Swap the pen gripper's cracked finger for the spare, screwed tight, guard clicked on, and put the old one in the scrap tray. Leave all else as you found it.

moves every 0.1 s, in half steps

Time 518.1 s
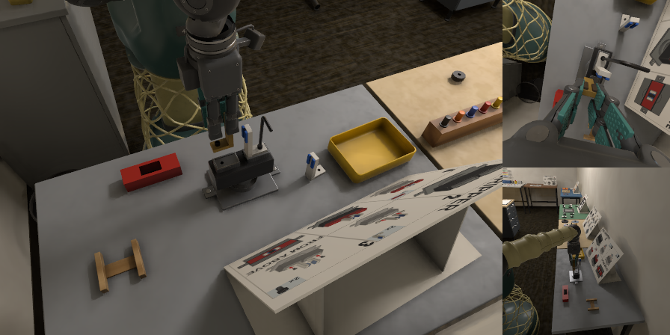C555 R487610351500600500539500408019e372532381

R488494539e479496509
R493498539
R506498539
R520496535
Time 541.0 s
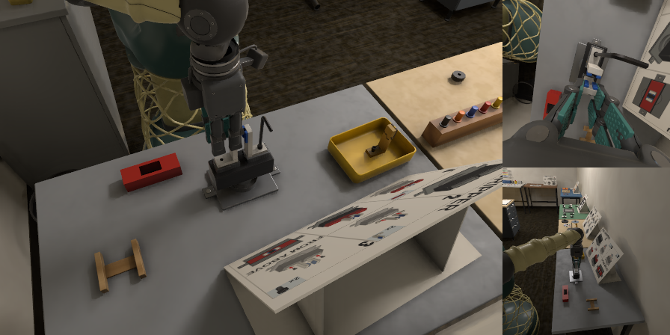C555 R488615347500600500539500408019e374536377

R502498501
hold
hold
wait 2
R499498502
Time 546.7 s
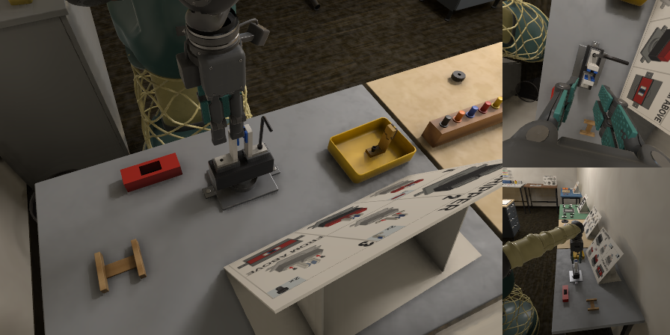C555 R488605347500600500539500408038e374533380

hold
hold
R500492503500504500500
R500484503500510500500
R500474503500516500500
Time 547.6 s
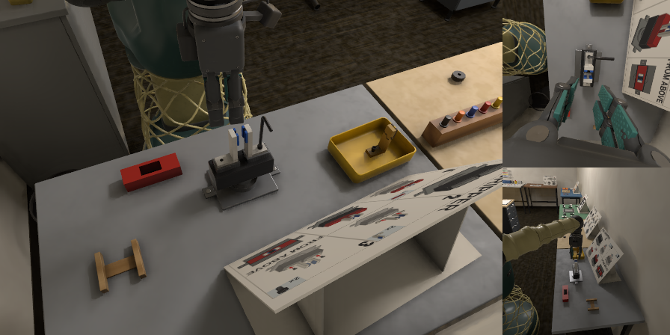C555 R490596349500600500514500401038e375528384

R530482515499534502500
R537492516500536500500
R544496516500536500500
R547498519500536500500
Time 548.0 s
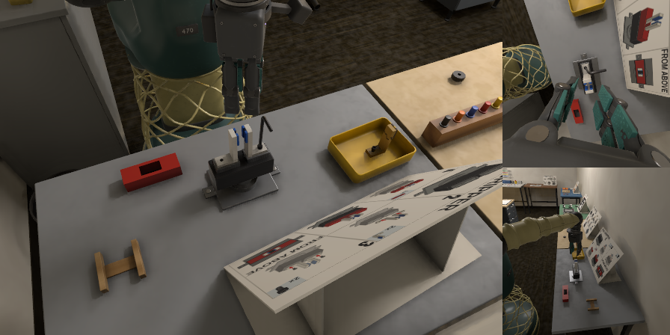C555 R497594352500600500491500400038e384522388

R546498520500536500500
R544500519500536500500e542484515
R546500520500536500500e542486515
R546500520500536500500
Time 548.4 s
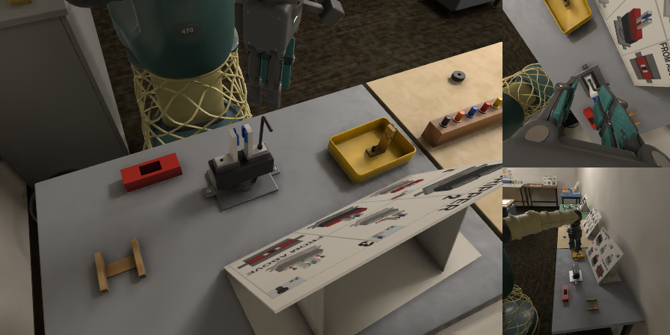C555 R508595356499600500461500408038e394518391

R546500520498536499500
R543502518498534499500
R541506514500534500500
R538510511500536500500e542492515
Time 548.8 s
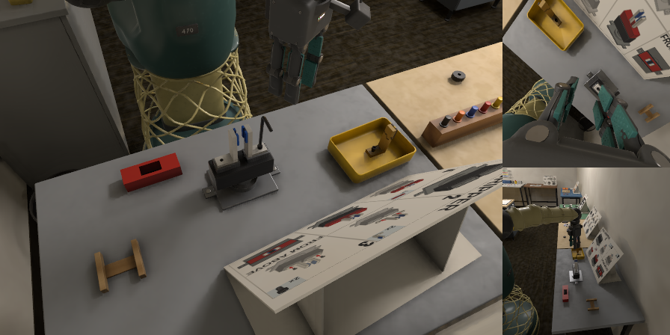C555 R517595360499600500438499422038e405514396

R536512510500536500497
R533516507500536500497
R530520505498536499500
R531522503498536499500
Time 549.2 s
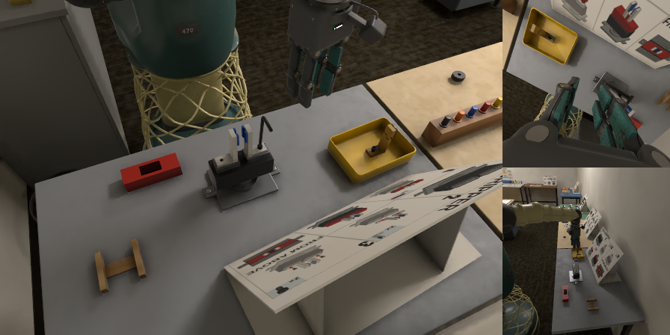C555 R524599361499600500421499439035e414513400

R531520503500536500500
R531520503501536498500e538500511
R530520505498536499500e535500511
R529520503498536499500
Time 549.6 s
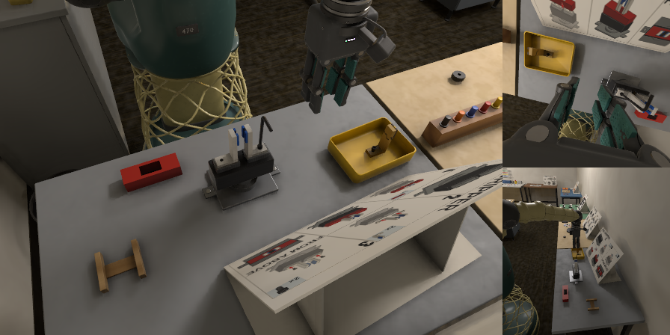C555 R531604362500600500406499466035e422513403

R530520505500536500497
R531520503500536500500
R530522502500536500500
R530520505498536499500
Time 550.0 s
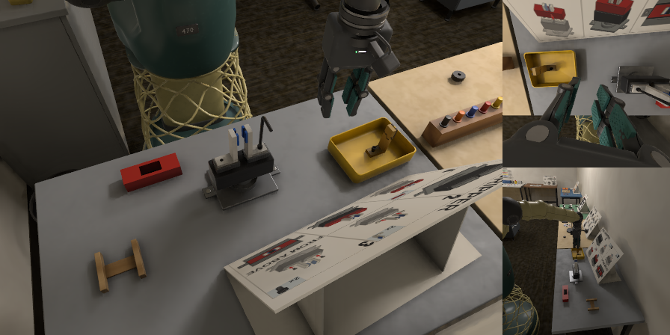C555 R538608362500600500400500493032e432513406

R530520505498536499500
R530520505500536500500e540506515
R530522505500536500500e539510512
R530522502500536500497
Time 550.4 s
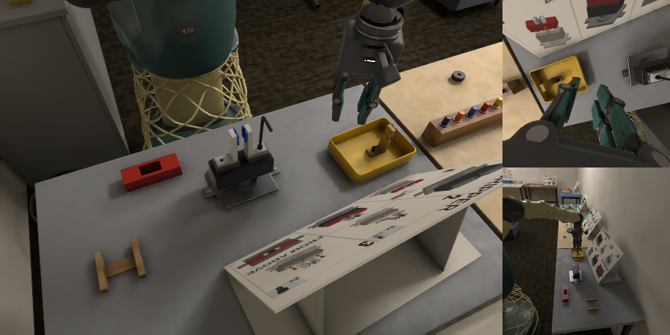C555 R544613363499600500402499520032e441514410

R532520506500536500500
R532520506498536499500
R529520503498534499500e535510514
R517512501500520500500e509514487
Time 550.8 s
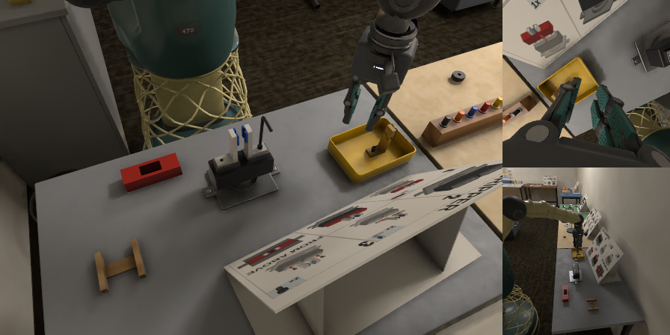C555 R551617364499600500410499544029e450516414

Re483516462
R498500499e469518450
Re469524447
R503502500500504500500e473526451
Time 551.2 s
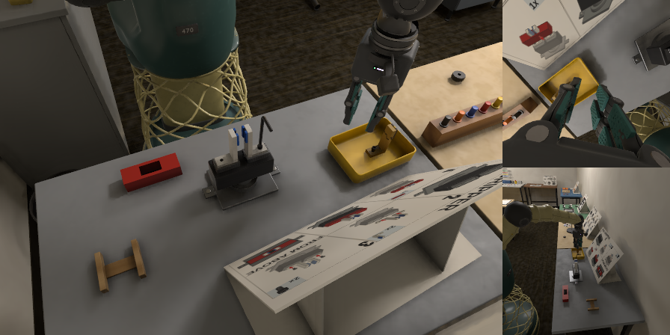C555 R551618364499600500411499545029e445520404

R514508502500516500500e494526466
R524516502500528500500e519520490
R533522504500534500500e536512510
R533522504500536500497e538510517
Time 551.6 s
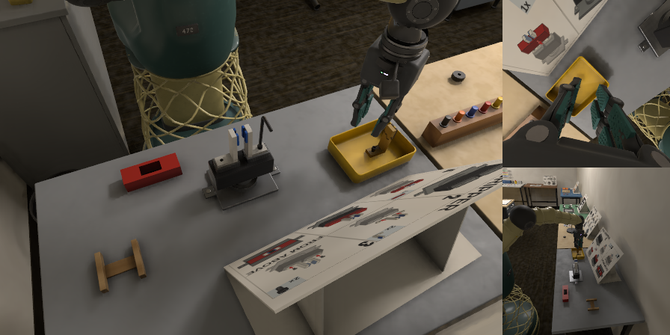C555 R557621365499600500422499563029e448525401

R526524504500532500500e534510516
R519526503498526499500e528510511
R516528503498520499500
R513530503500514500500
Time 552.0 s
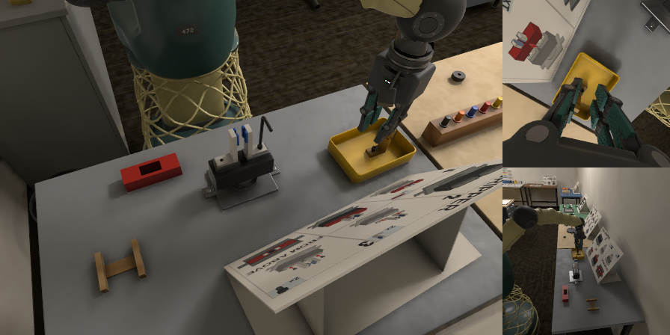C555 R561627365499600500435500576026e454527404

R507534501500506500500
R503538500
R501538498
R502536501
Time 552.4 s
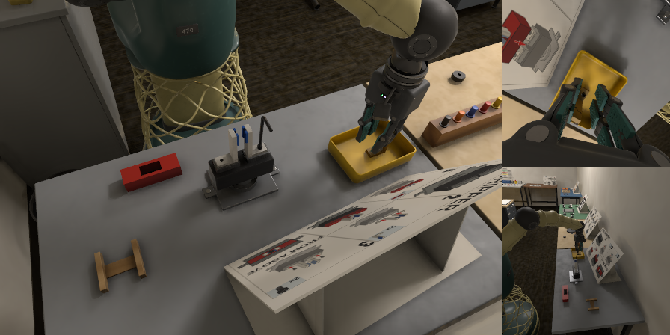C555 R562635365499600500436499577026e458530403

R502532501
R502526501e505510491
R500520500e502508491
R500514500e501506496
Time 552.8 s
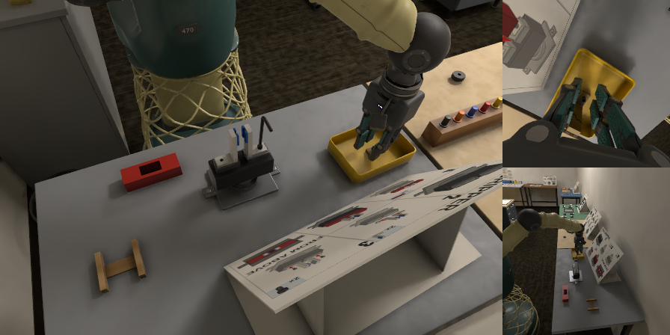C555 R562640365499600500436500577026e459532402

R499508502
hold
R500500500
hold
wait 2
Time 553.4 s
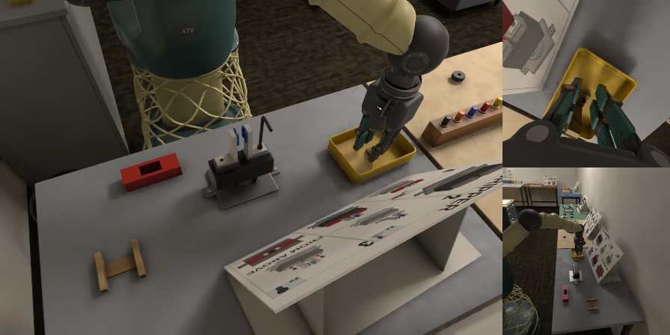C555 R562641365499600500436500577026e459533402

R500502500
R500506500500500500496
R502510501
R502512501500500500493
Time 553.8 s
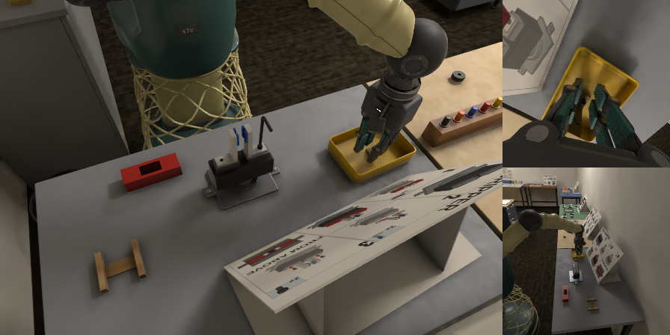C555 R562643365499600500436500577020e460533401

R500512500
R500512500
R500508500
R499506502
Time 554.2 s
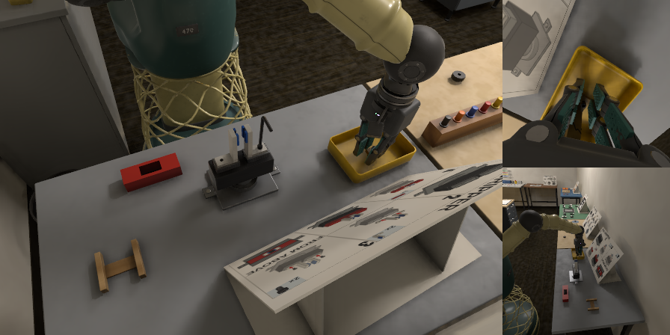C555 R562645365499600500436500577019e460534401

hold
R500500500
hold
hold
hold
R500500500500500500481
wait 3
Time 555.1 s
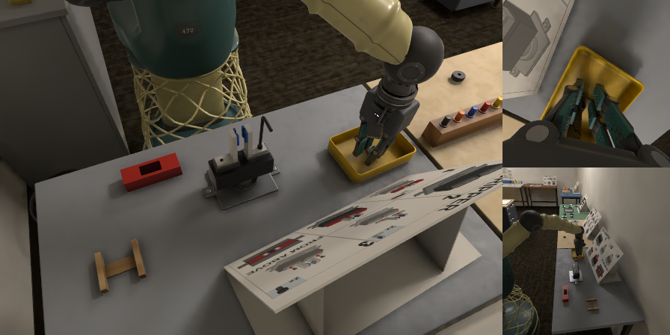C555 R562645365499600500436500577019e461534401

hold
hold
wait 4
R500498500
hold
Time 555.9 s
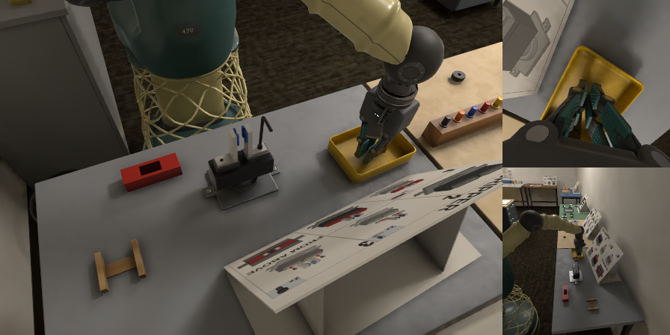C555 R562645365499600500436500577009e461534401

R502496501
R502494501
R500494500
R500494500
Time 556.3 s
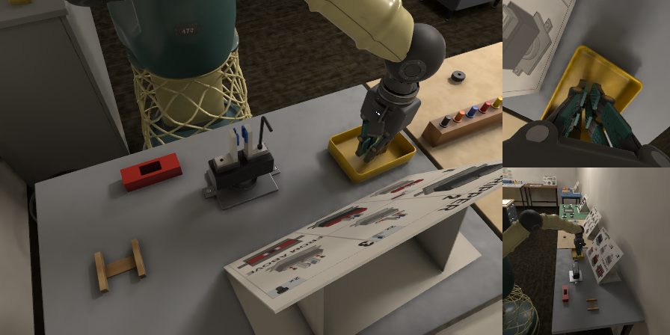C555 R562644365499600500436500577009e460534401

R500492500
R500492500
R499492502
R499494502
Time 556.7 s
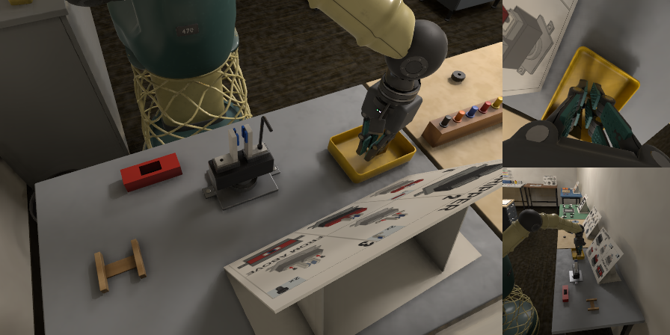C555 R562643365500600500436500577009e460533402

R500496500
hold
hold
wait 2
R497496500
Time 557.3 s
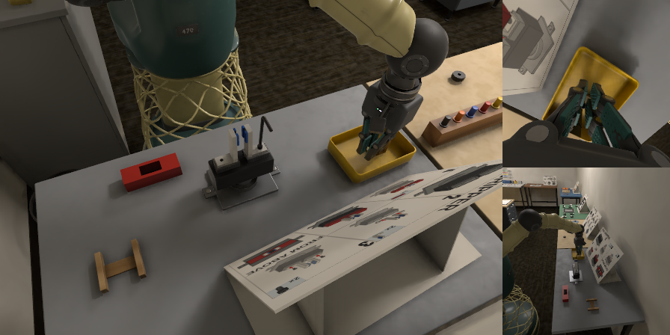C555 R562642365499600500436500577009e460533402

R497492500
R494486500
R494482500
R493478499e486490498
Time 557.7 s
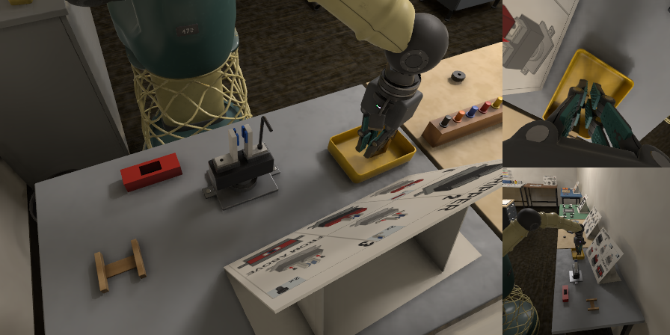C555 R561640365499600500436500577009e459531402

R490474499e483488499
R483472501
R476472506
R467472511
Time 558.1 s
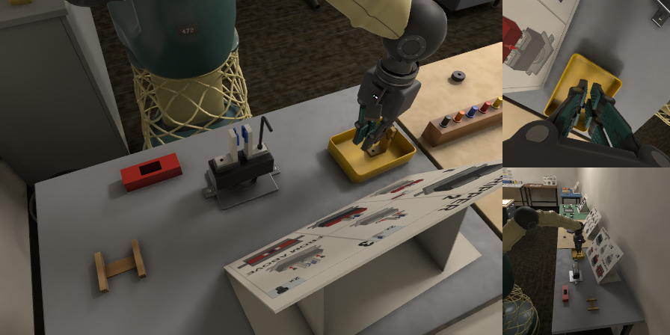C555 R558635365500600500436500577009e454527403

R460472516
R452470519
R444470523e447460510
R441472523e444462510
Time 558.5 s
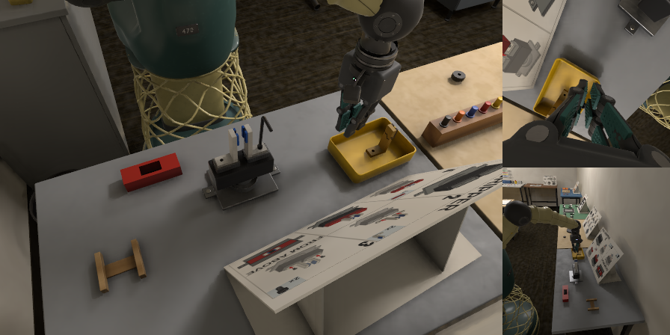C555 R547628370500600500436500577009e445519406

R441472523e446464514
R441472523e445464516
R440472525e443464517
R440472525e445466519
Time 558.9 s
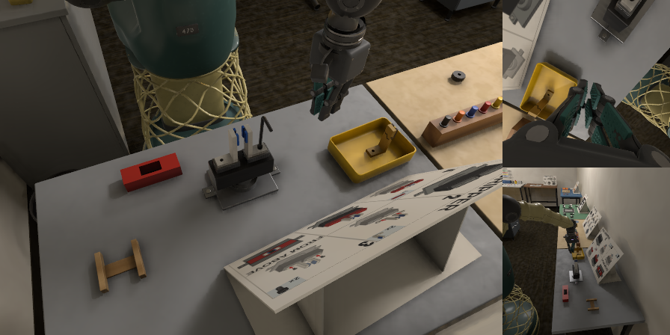C555 R536623374500600500436500577009e432511410

R439474522e443470517
R440478515e443474514
R438480508e444478510
R436486498e442482506
